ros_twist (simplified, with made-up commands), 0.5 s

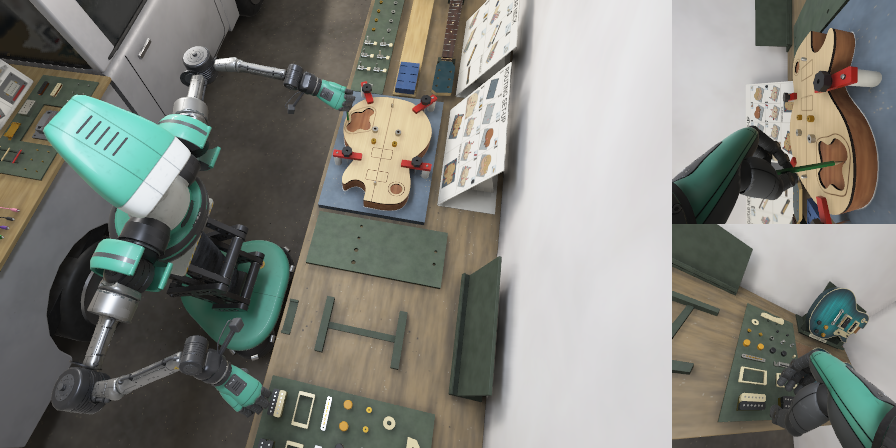R 453 -416 207, 0 0 -100, 91 -42 -1, 28, tips 15 25 124, 21 68 125, 4 69 125, -12 69 122, -27 71 109. L 479 534 160, 46 55 -70, -82 57 -8, 0, tips 19 -36 125, 21 -48 122, 7 -39 64, -9 -32 92, -17 -31 74. Base. Camera 744 -434 1303, -16 40 -90, 97 22 -8

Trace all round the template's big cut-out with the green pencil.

right_twist: {linear: {x: 0.000, y: 0.000, z: 0.000}, angular: {x: 0.00, y: 0.00, z: 0.00}}
right_gripper: {position: 0.028}
right_thumb: {thumb_x: 0.000, thumb_y: 0.000, thumb_z: 0.000}
right_index: {index_x: 0.000, index_y: 0.000, index_z: 0.000}
right_middle: {middle_x: 0.000, middle_y: 0.000, middle_z: 0.000}
right_ring: {ring_x: 0.000, ring_y: 0.000, ring_z: 0.000}
right_little: {little_x: 0.000, little_y: 0.000, little_z: 0.000}
left_twist: {linear: {x: -0.008, y: -0.022, z: -0.069}, angular: {x: 0.00, y: 0.00, z: 0.00}}
left_gripper: {position: 0.000}
left_thumb: {thumb_x: 0.000, thumb_y: -0.001, thumb_z: 0.001}
left_index: {index_x: 0.000, index_y: 0.002, index_z: -0.001}
left_middle: {middle_x: -0.008, middle_y: -0.008, middle_z: 0.000}
left_ring: {ring_x: 0.000, ring_y: 0.000, ring_z: 0.000}
left_little: {little_x: -0.002, little_y: -0.002, little_z: 0.008}
cmd_vel: {linear: {x: 0.000, y: 0.000}, angular: {z: 0.000}}
